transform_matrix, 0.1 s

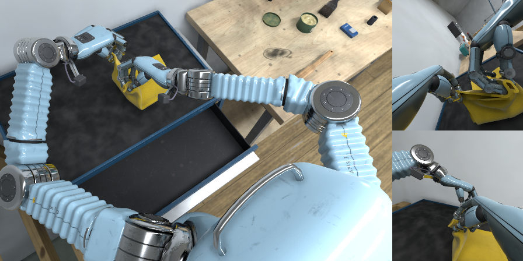R 449 361 1076, -34 43 -84, 66 74 12, 0, tips 15 83 125, 25 98 127, 6 99 128, -11 92 123, -28 95 106. L 540 429 1077, 10 -5 -99, -89 44 -11, 0, tips 15 -78 127, 22 -95 127, 7 -94 127, -11 -90 122, -28 -93 106. Camera 65 152 1709, 41 -1 -91, 16 -98 9
right matrix: -0.668 0.664 -0.336 0.449 0.516 0.738 0.435 0.361 0.537 0.117 -0.836 1.076; gripper: 0.000; thumb: 0.015 0.083 0.125; index: 0.025 0.098 0.127; middle: 0.006 0.099 0.128; ring: -0.011 0.092 0.123; little: -0.028 0.095 0.106
left matrix: -0.444 -0.890 0.101 0.540 -0.896 0.441 -0.046 0.429 -0.004 -0.111 -0.994 1.077; gripper: 0.000; thumb: 0.015 -0.078 0.127; index: 0.022 -0.095 0.127; middle: 0.007 -0.094 0.127; ring: -0.011 -0.090 0.122; little: -0.028 -0.093 0.106

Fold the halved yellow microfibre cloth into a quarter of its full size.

right matrix: -0.673 0.663 -0.329 0.446 0.516 0.739 0.433 0.363 0.530 0.122 -0.839 1.078; thumb: 0.019 0.103 0.116; index: 0.023 0.083 0.123; middle: 0.006 0.090 0.125; ring: -0.011 0.093 0.123; little: -0.027 0.096 0.106
left matrix: -0.443 -0.891 0.101 0.540 -0.896 0.441 -0.047 0.431 -0.003 -0.111 -0.994 1.079; thumb: 0.018 -0.103 0.115; index: 0.022 -0.079 0.121; middle: 0.005 -0.084 0.124; ring: -0.011 -0.091 0.122; little: -0.028 -0.094 0.106
